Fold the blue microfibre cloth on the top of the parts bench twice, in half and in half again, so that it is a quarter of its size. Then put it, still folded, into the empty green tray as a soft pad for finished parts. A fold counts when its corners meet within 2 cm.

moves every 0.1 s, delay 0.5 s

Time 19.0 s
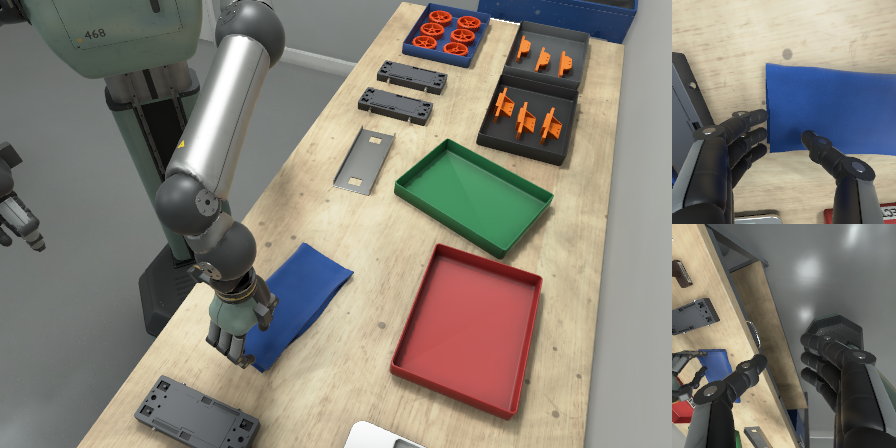C550 R384641364514598490420517558038t500471645i523527646m500527647r477527647e304553391 L465684342500600500561500579038t500529645i523473647m500473647r477473647e468594415

hold
L500501503t500500501i500502500m500502500r500501500
L500500503t500496501i500505500m500506500r500505500
hold
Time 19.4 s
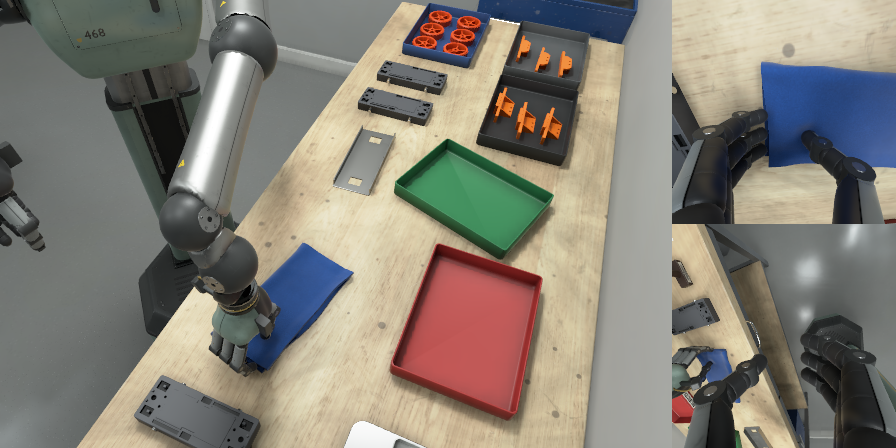C550 R384641364514598490420517558038t500471645i523527646m500527647r477527647e304553391 L465688342501600500562499579038t500529645i523473647m500473647r477473647e466596415

Lt500495500i500505500m500506500r500505500
Lt500494500i500505500m500506500r500505500
Lt500494500i500505500m500506500r500505500
Lt500494500i500505500m500506500r500505500
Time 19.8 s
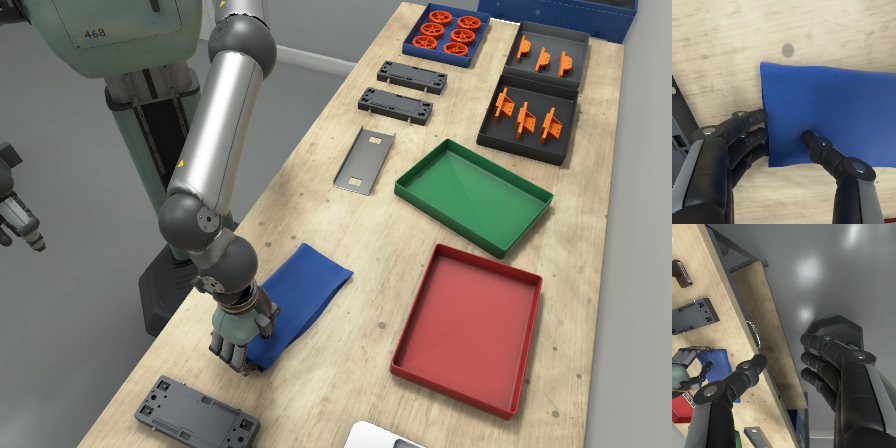C550 R384641364514598490420517558038t500471645i523527646m500527647r477527647e304553391 L465688342501600500562499579036t500528645i523474647m500475647r477474647e466596415

Lt500494500i500505500m500506500r500505500
Lt500494500i500505500m500506500r500505500
Lt500494500i500505500m500506500r500505500
Lt500494500i500506500m500507500r500505500
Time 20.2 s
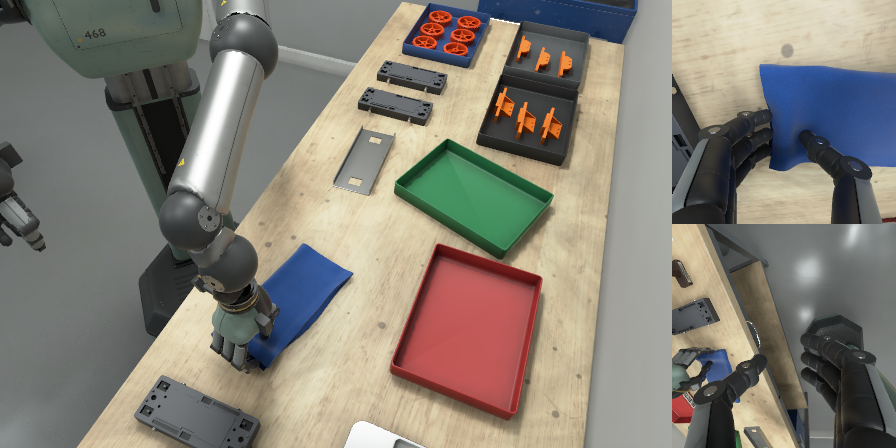C550 R384641364514598490420517558038t500471645i523527646m500527647r477527647e304553391 L465688342501600500562499579026t500525645i523479647m500481647r477480647e466596415

Lt500499499i500506500m500507499r500505500
Li500506500m500507499r500505500
Li500506500m500507499r500505500
Li500506500m500507500r500505500
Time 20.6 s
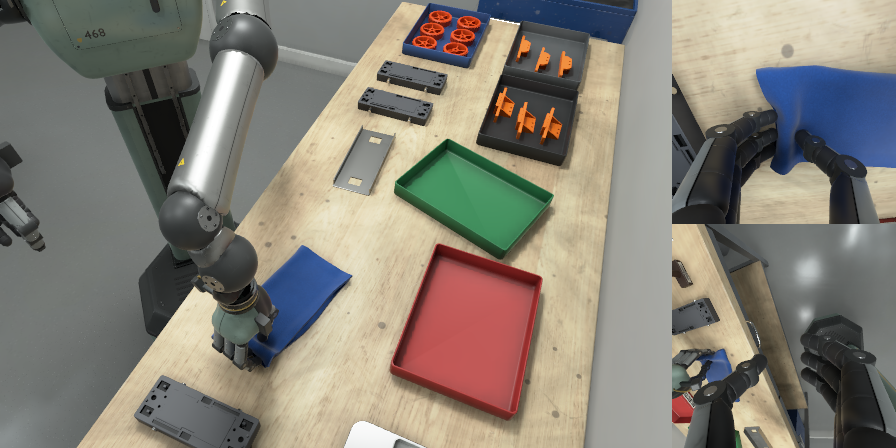C550 R384641364514598490420517558038t500471645i523527646m500527647r477527647e304553391 L465687342501600500562499579016t500521645i523485647m500488647r477485647e466596415

L501501503i500506499m500506499r500506500
Lt500499500i500507499r500506500
Li500503500m500503499r500503500
Lt500496499i500502499m500505498r500501499
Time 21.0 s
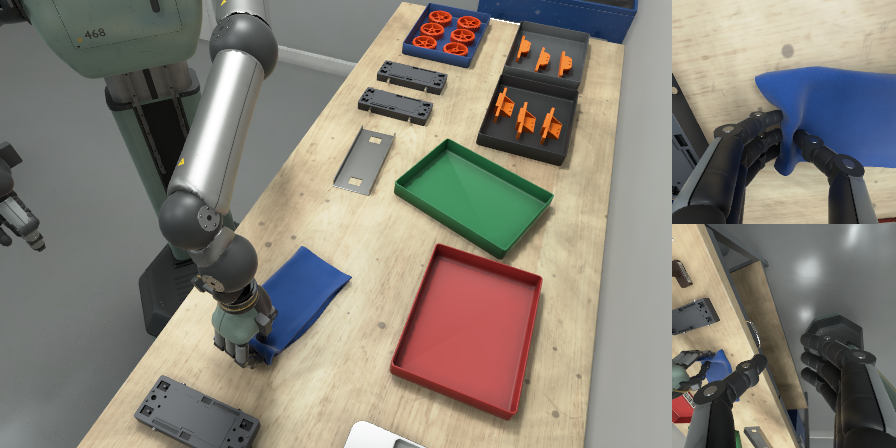C550 R384641364514598490420517558038t500471645i523527646m500527647r477527647e304553391 L465688342501600500562499579009t500520645i523492647m500494647r477492647e466596415

L501496503t500494498i500502498m500506497r500501498
L502488504m500506498
L506481510498500502500
L511476516496500504500i500501500
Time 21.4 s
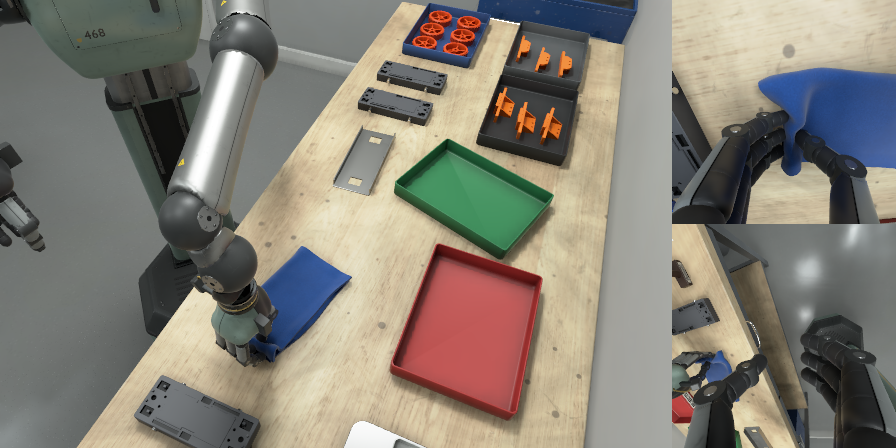C550 R384641364514598490420517558038t500471645i523527646m500527647r477527647e304553391 L465687342500600500562500579008t500521645i523497647m500496648r477497647e466596415

L517473521494500505500
L521472527493500506500
L523471531492500506500
L520475528493500506500
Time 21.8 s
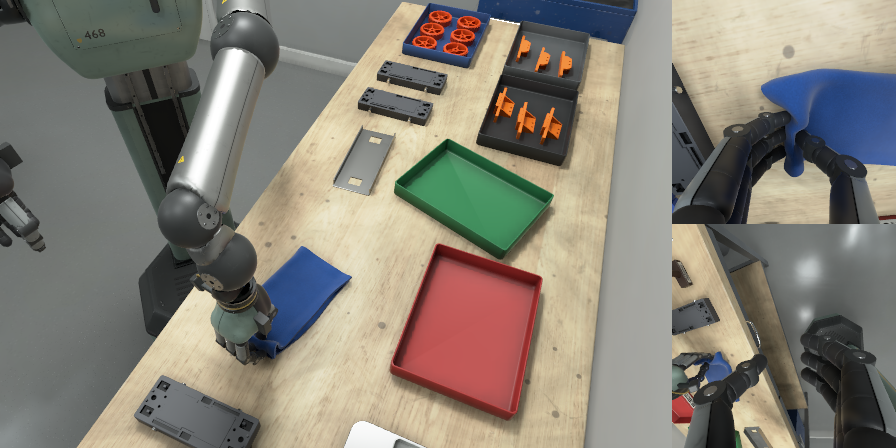C550 R384641364514598490420517558038t500471645i523527646m500527647r477527647e304553391 L465685343500600500562500579007t500521645i523499646m500496648r477498646e473591416

L515482522494500505500
L507490512t500495499
hold
hold
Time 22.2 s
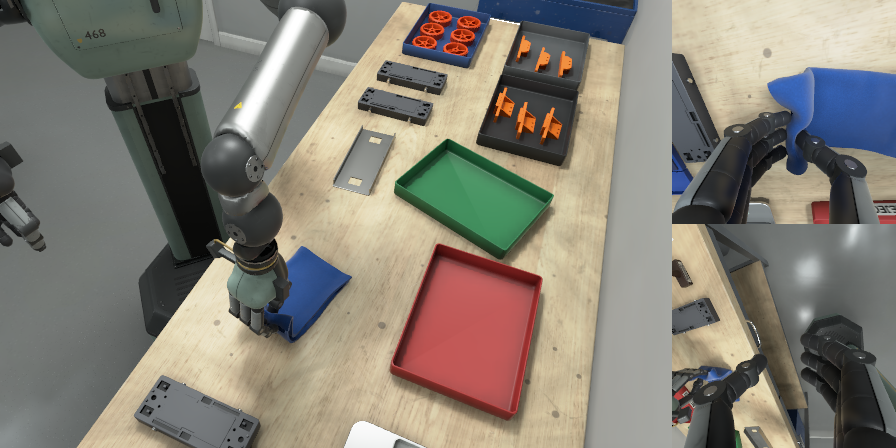C550 R384641364514598490420517558038t500471645i523527646m500527647r477527647e304553391 L473673352493599490561512578007t500521645i523499646m500496648r477498645e503583431

hold
hold
hold
L501499501
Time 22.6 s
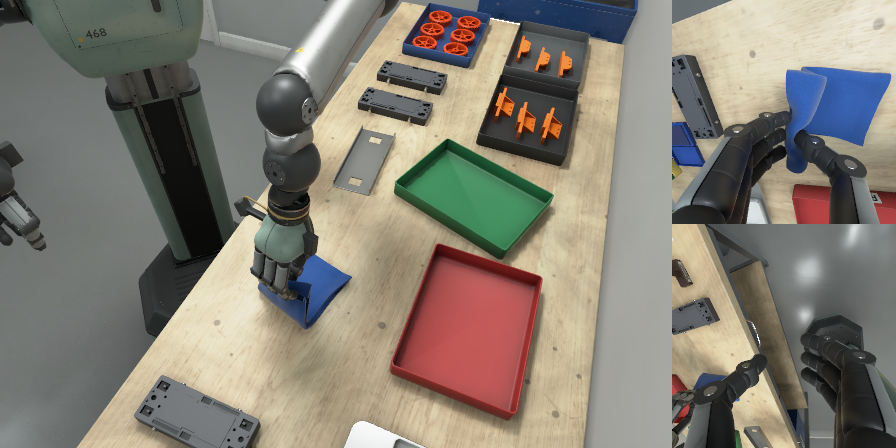C550 R384641364514598490420517558038t500471645i523527646m500527647r477527647e304553391 L478667359488598483560521577006t500520645i523499646m500496648r477498645e513582439

L501500500
hold
hold
hold
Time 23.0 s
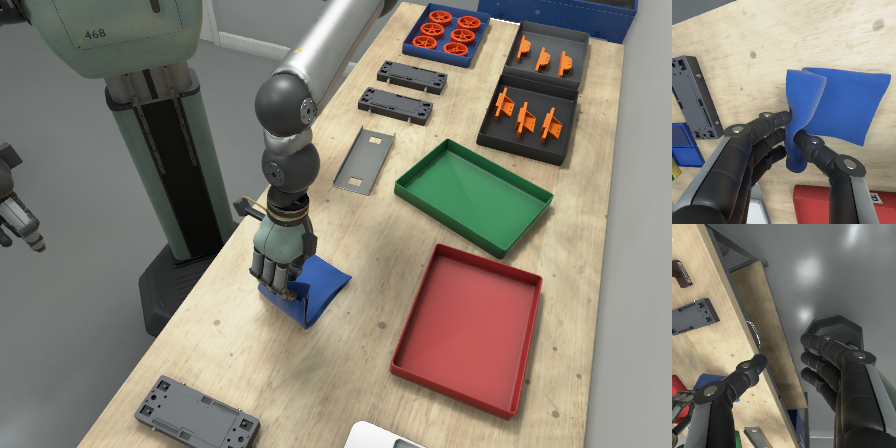C550 R384641364514598490420517558038t500471645i523527646m500527647r477527647e304553391 L478667359488598484560520577006t500520645i523499646m500496648r477498645e513582439

hold
L505504511497501503500
L511509520494501505500
L517515528491500507500e536516542
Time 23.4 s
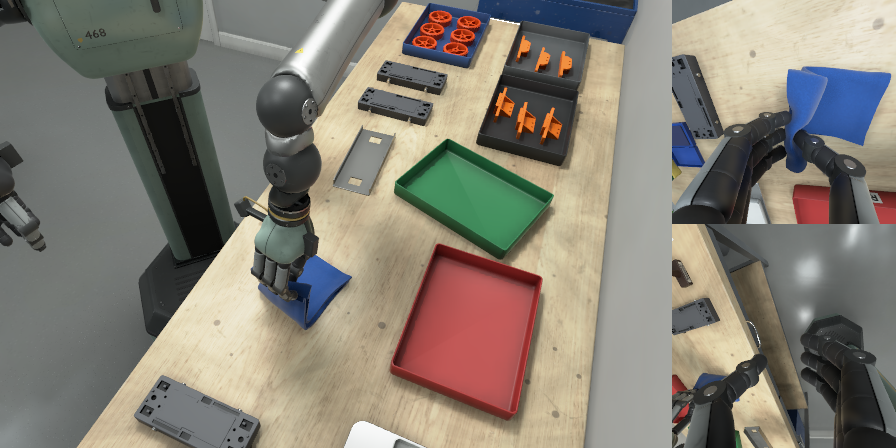C550 R384641364514598490420517558038t500471645i523527646m500527647r477527647e304553391 L478667359488598484560520577006t500520645i523499646m500496648r477498645e512582439

L520519532490500508500e538520551
L518522529491501507500e530521546
L514522521492501506500e521519536
L509518513494500505500
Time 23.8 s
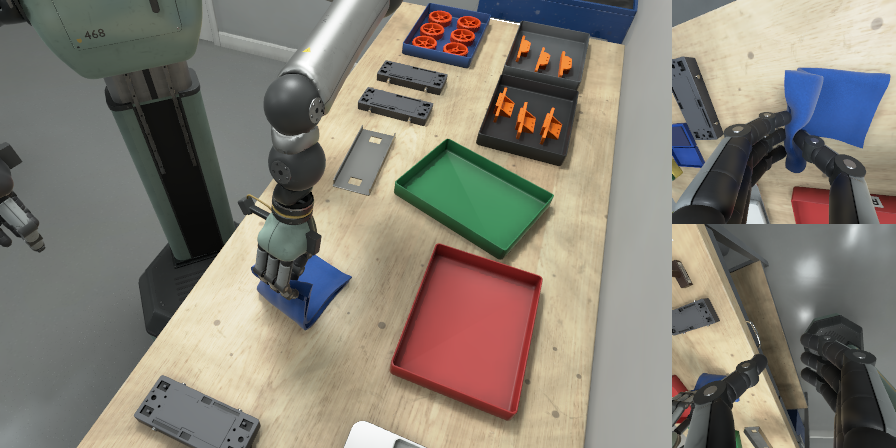C550 R384641364514598490420517558038t500471645i523527646m500527647r477527647e304553391 L480669362484597480560526576006t500520645i523499646m500496648r477498645e519585445

L506513509496500504500
L503507505497500502500
L501501502
hold
